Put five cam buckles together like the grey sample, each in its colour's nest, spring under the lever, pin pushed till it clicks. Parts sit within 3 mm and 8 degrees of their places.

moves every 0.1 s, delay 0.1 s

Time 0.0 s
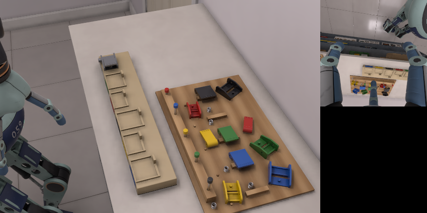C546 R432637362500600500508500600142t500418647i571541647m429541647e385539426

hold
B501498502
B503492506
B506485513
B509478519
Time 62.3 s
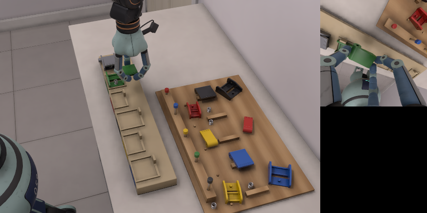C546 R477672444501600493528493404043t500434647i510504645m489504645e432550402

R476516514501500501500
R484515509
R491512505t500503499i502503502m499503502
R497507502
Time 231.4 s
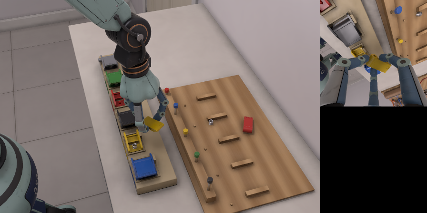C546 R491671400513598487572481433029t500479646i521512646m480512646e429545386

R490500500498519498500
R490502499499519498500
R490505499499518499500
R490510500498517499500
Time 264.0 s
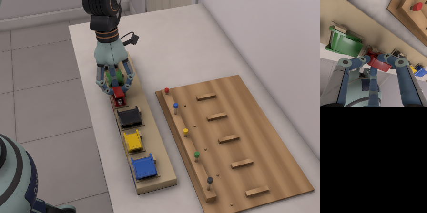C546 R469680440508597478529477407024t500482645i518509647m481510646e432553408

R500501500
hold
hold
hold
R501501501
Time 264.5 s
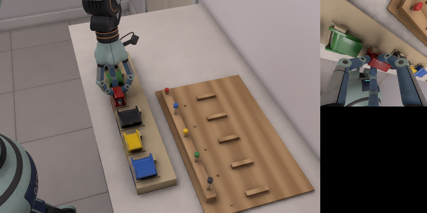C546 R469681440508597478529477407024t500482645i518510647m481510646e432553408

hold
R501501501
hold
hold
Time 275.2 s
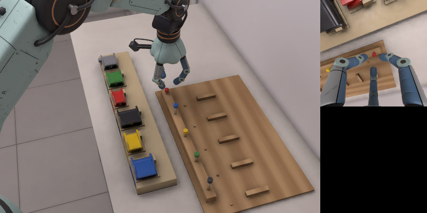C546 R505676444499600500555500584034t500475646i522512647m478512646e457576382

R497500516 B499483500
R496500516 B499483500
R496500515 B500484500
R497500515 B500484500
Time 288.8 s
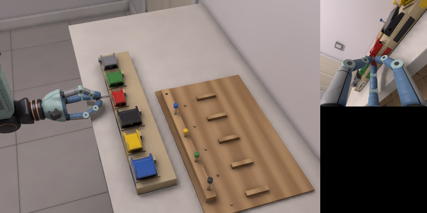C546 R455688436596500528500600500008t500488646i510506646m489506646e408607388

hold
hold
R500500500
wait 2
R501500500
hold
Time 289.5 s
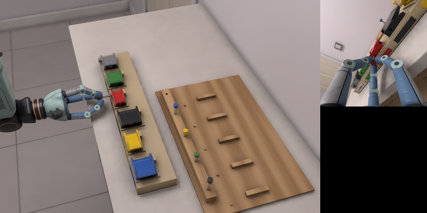C546 R456688436596501528500600500008t500488646i510506646m489506646e408607388

R502499501
R502499501
R503500501
R503500501
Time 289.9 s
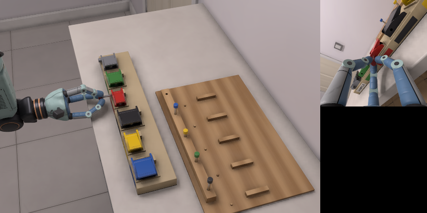C546 R457688437596501528500600500008t500488646i510506646m489506646e409607388

R504500500
R504500500i491494495m509495495
hold
R501499501
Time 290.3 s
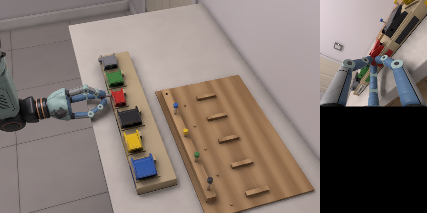C546 R458688437596501528500600499008t500488646i511506646m490506646e410607388

hold
R501500500
hold
hold
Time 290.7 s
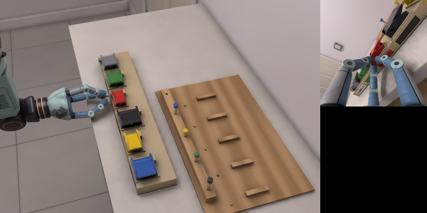C546 R458687437596501528500600500008t500488646i511506646m490506646e410607388

hold
hold
R502500500
R503500501
R503500501
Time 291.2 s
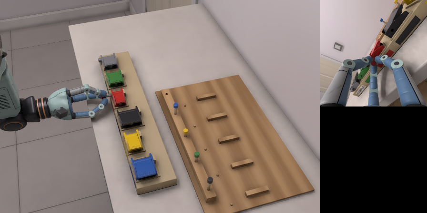C546 R459687437596501528500600500008t500488646i511506646m490506646e411607388

R504501501
R505501501500499500500
R504500502
R503500501
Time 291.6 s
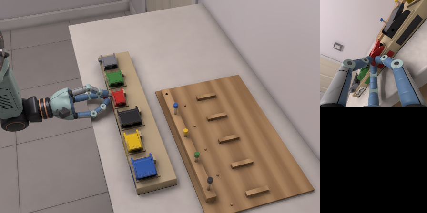C546 R460688437596501529500600499008t500488646i511506646m490506646e412607388

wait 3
Rt500504498i495497498m504497498
Rt500499500i499500500m501500500
Rt500498500i502501500m498501500
Rt500496500i503502500m497502500
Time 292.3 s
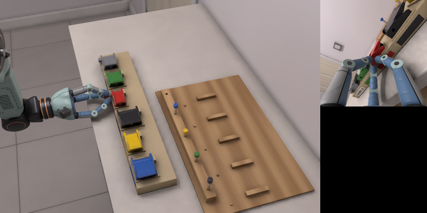C546 R460688437596501529500600499010t500487646i511506647m489507646e412607388

hold
Rt500498500
Rt500499500i502501500
Rt500499500m499500500
hold
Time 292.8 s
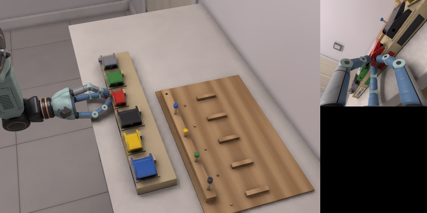C546 R461688438596501529500600500018t500483646i515508647m486508646e412607388

R499500500
R497500499
R495500499
R494500498
R493500498
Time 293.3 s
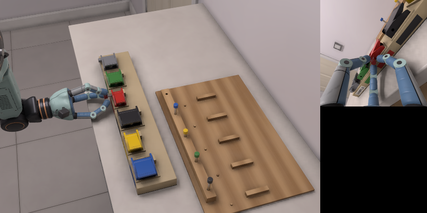C546 R459688437596501529500600500018t500483646i515508647m486508646e411607388

R493500498
R494501498
R495501499
R497500500
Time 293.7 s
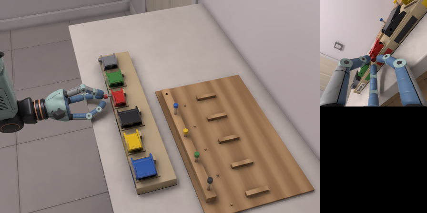C546 R456688436596501529500600500018t500483646i515508647m486508646e409607388

R498499500
hold
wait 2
Rt500504500i496498500m503498500
hold
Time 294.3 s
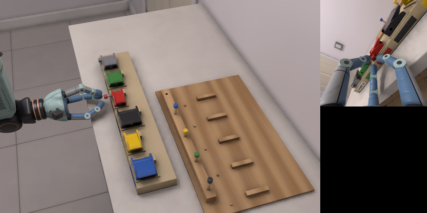C546 R455688436596501529500600499018t500483646i515508647m486508646e408607388

Rt500504500i495498500m503498500
Rt500504501i495498500m504498501
Rt500504501i495497500
Rt500505500i495497500m504498500
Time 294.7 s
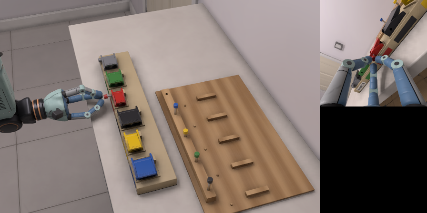C546 R455688436596501529500600499007t500489647i510506647m489506647e408607388

Rt500506500i495497500m505497500
Rt500505500m505497500
Rt500504498i495497497m505497497
R501500500t500512493i484490490m515491490
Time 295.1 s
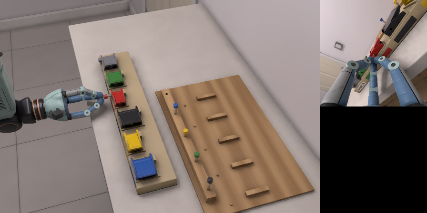C546 R455688436596501529500600500000t500493648i506504648m493504648e408607388

R502501500t500520488i476485482m524486482
R502501501t500525484i470482474m530483475
R503500501
R504500501t500524484
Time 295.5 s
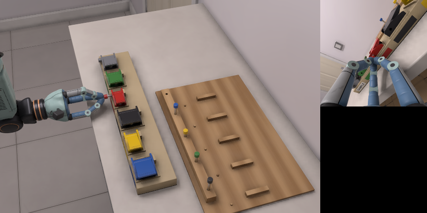C546 R456688436596501529500600499000t500495647i505503647m494503647e409607388

R505500502
R506500502
R507500502
R508500502
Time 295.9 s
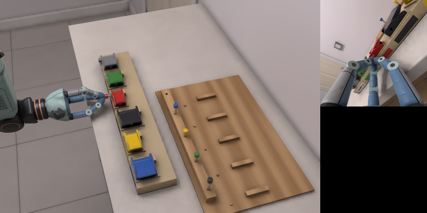C546 R457688437596501529500600499000t500495647i505503647m494503647e410607388

R507500502
R506500502
R506500502
hold
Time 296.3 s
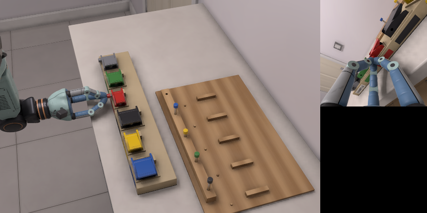C546 R458688437596501529500600499000t500495647i505503647m494503647e411607388

hold
hold
R504500502
hold
R504500501
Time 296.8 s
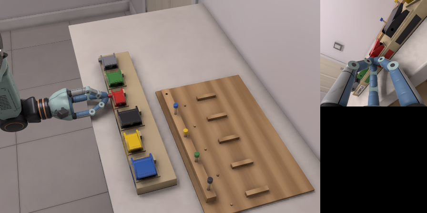C546 R459688437596501529500600499000t500495647i505503647m494503647e411607388

R504500501
R505500501
R505500501
R505500502
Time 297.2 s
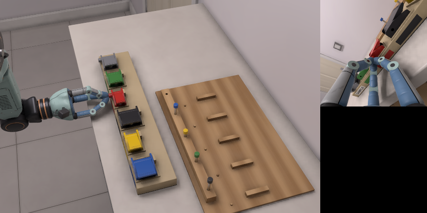C546 R459688437596501529500600499000t500495647i505503647m494503647e411607388

R506500502
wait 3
R507500502
hold
R508500502
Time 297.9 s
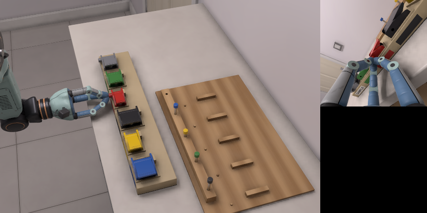C546 R460688437596501529500600499000t500495647i505503647m494503647e412607388

hold
R507500502
hold
hold
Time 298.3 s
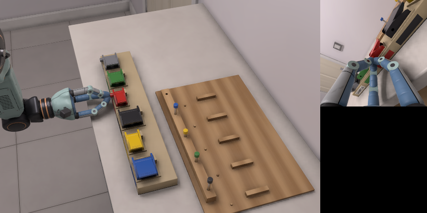C546 R461688438596501529500600499000t500495647i505503647m494503647e412607388

hold
hold
hold
hold
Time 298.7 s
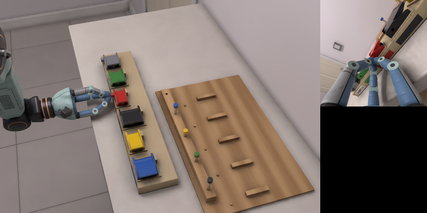C546 R461688438596501529500600499000t500495647i504503647m494503647e413607388

hold
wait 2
R500500499i472483475m528484476
R497499498t500515490i480488484m520489484
R493496498t500497497i499499495m502499495
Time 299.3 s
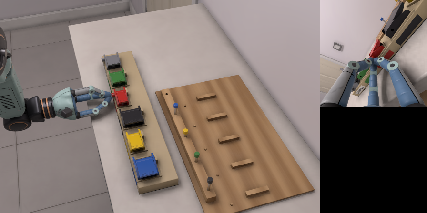C546 R461688438596501529500600499000t500496646i504503646m495502646e412607388

R490493497t500488500i512506500m489507500
R490490496t500486501i513507501m488508501
R492488496500501501500
R499486493501504502500
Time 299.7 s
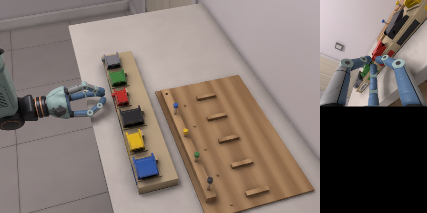C546 R457684436596501529499600499020t500482646i515509646m485509646e410603387

R508485488501507503500m498501501
R522485480500513506500
R534485474501518508500
R539487470502520509500
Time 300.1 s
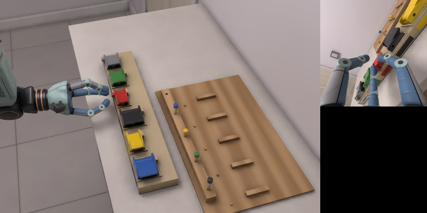C546 R466678427599509511491600502024t500480647i517510646m483510647e415594383

R539488467502522510500
R537488465503523511500
R537488463504524512500
R533489463505523512500
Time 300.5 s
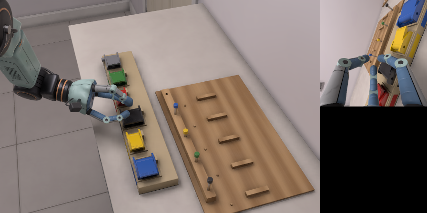C546 R482673411595525480477597512024t500480647i517510646m483510647e427584377

R529489463506523512500
R526490464507524511500
R523491466508523511500
R521492468509522511500
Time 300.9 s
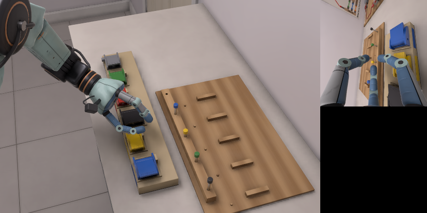C546 R493669395577544453468589532024t500480647i517510646m483510647e438576368

R519494470509522510500
R517494471510523509500
R515495474512522509500
R514495477513521508500
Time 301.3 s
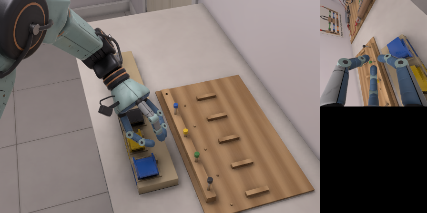C546 R500667382551562441470578556024t500480647i517510646m483510647e447570358

R513496479513522508500
R513498481514522507500
R514498483514521506500
R514499485515521505500
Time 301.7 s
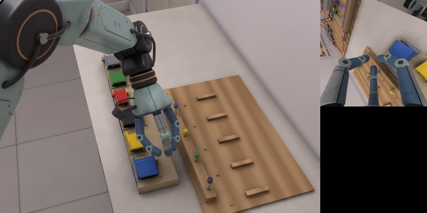C546 R505667374525578443484561577024t500480647i517510646m483510647e454566349

R515501487516521504500
R517502489516520503500
R518502490516520502500
R520504490517521501500
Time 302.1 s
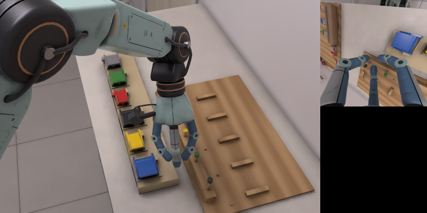C546 R512668369505591459509540591024t500480647i517510646m483510647e460564340

R521504490517520500500
R523504491517520498500
R525504492517520497500
R524505492516518497500
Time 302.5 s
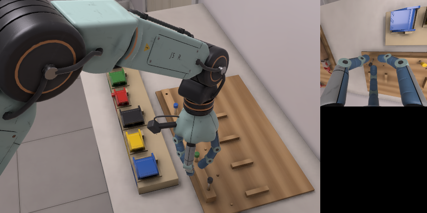C546 R522670366497599484538516591024t500480647i517510646m483510647e465562331

R521504493514515497500
R516503494510511498500
R511502496506507498500
R506501499503504499500
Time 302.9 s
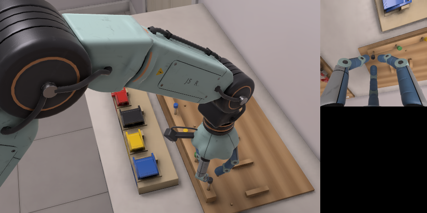C546 R529671364499600499554501584024t500480647i517510646m483510647e467562326

hold
hold
hold
R500502500
R500504500
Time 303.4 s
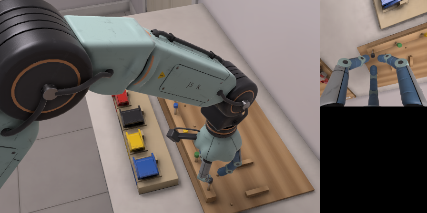C546 R529672364499600500555500584024t500480647i517510646m483510647e467562326

R500506499
R500507499500499499500
R500509499
R500511500
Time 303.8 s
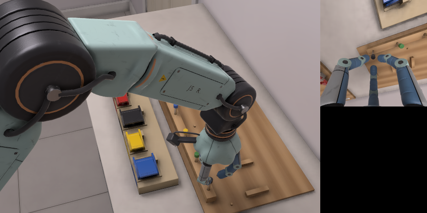C546 R529675364500600500554500584024t500480647i517510646m483510647e468563327

R500511500
R500509500
R500507499
R500506499
